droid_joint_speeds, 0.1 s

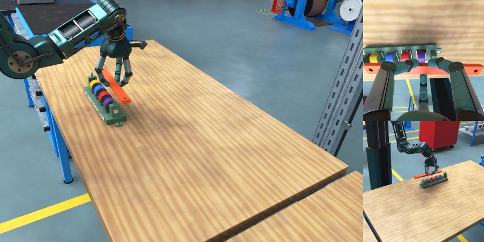R joints 18 16 99 30 -91 138, 487 -72 129, -7 2 -100, -84 -54 5, 29, tips 0 -20 150, 17 10 150, -24 14 152. Torso joints 816. Base. Camera -137 -728 551, 72 45 -54, 56 -82 6

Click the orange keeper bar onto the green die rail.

[-0.61, -0.01, -0.03, -0.24, 0.27, 0.33, 0.90, 0.000, 0.000, 0.000, 0.000, 0.000, 0.000, 0.000, 0.000, 0.000, 0.000, 0.000, 0.000, 0.00]
